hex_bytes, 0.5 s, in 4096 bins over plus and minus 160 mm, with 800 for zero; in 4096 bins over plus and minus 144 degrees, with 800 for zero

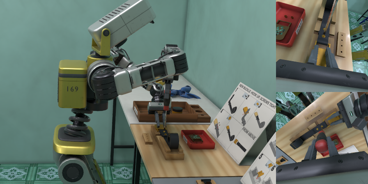R 170 504 1839, 0 100 1, 18 -1 98, 29. L 159 675 1898, 13 64 -76, -99 0 -17, 22. Base. Camera 1528, 2 26 97, 100 -6 0

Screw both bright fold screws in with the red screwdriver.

8047FC808802805487D57800800800800800800CD8800800800
